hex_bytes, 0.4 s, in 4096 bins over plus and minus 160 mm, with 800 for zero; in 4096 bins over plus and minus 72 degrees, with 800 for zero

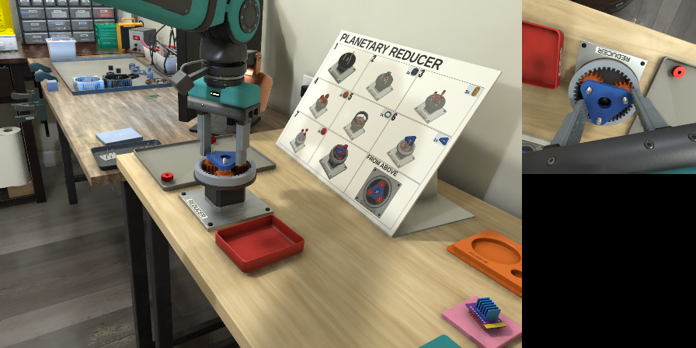R -49 293 682, 0 100 0, -87 0 49, 61. Camera 394, 2 43 90, 100 -5 0

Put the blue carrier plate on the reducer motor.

80B7FE7F4800800800537
